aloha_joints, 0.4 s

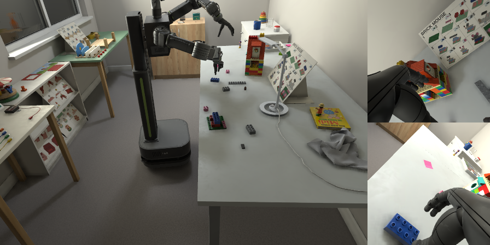R joints 82 49 -106 114 73 -35 4, 450 -89 817, 0 0 -100, 42 91 0, 49, tips 12 8 104, 20 70 105, 5 70 105, -8 34 56, -18 33 50. L joints 116 11 -98 95 78 -81 86, 516 -58 1071, 0 0 -100, -100 0 0, 81, tips 13 10 103, 18 -89 104, 3 -90 105, -11 -90 102, -24 -88 86. Torso joints 671. Base. Camera 104 -1810 1527, 4 84 -55, 99 -8 -6
[2.029, 0.188, -1.718, 1.665, 1.367, -1.411, 1.507, 1.00, 0.013, 0.010, 0.103, 0.018, -0.089, 0.104, 0.003, -0.090, 0.105, -0.011, -0.090, 0.102, -0.024, -0.088, 0.086, 1.430, 0.861, -1.853, 1.990, 1.275, -0.614, 0.067, 0.61, 0.012, 0.008, 0.104, 0.020, 0.070, 0.105, 0.005, 0.070, 0.105, -0.008, 0.034, 0.056, -0.018, 0.033, 0.050, 0.671, 0.000, 0.000, 0.000]

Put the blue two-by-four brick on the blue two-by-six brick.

[2.029, 0.188, -1.718, 1.665, 1.367, -1.411, 1.507, 1.00, 0.013, 0.010, 0.103, 0.018, -0.089, 0.104, 0.003, -0.090, 0.105, -0.011, -0.090, 0.102, -0.024, -0.088, 0.086, 1.366, 0.845, -1.864, 1.970, 1.187, -0.579, 0.105, 0.60, 0.012, 0.009, 0.104, 0.020, 0.069, 0.105, 0.005, 0.070, 0.105, -0.008, 0.034, 0.055, -0.018, 0.033, 0.050, 0.671, 0.000, 0.000, 0.000]
